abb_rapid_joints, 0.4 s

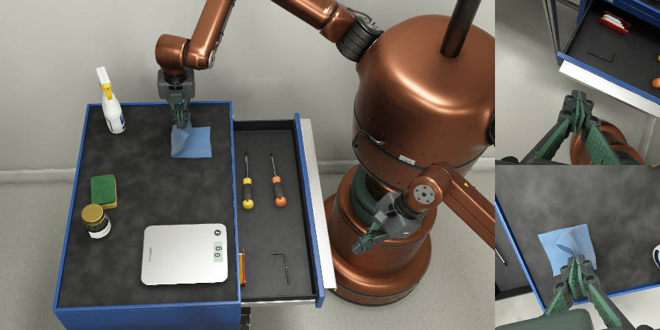R joints 126 93 -118 104 112 -81 -18, 556 -493 205, 0 0 -100, 71 -71 0, 3. L joints 65 62 -43 144 73 -90 56, 515 115 164, 36 -24 -90, -57 -82 0, 0. Torso joints 303. Camera 1183 295 1369, -45 -38 -81, -67 74 2
T_ROB_R: MoveAbsJ [126.4,93.4,-118.4,104.0,112.0,-81.0,-18.3], vmax, fine, tool0;
T_ROB_R: g_MoveTo 2.9;
T_ROB_L: MoveAbsJ [64.8,62.3,-43.0,143.9,72.5,-90.0,55.6], vmax, fine, tool0;
T_ROB_L: g_MoveTo 0.0;
Set_torso [303.4];

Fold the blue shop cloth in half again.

T_ROB_R: MoveAbsJ [122.1,88.8,-118.6,93.1,113.4,-79.2,-25.9], vmax, fine, tool0;
T_ROB_R: g_MoveTo 6.1;
T_ROB_L: g_MoveTo 0.1;
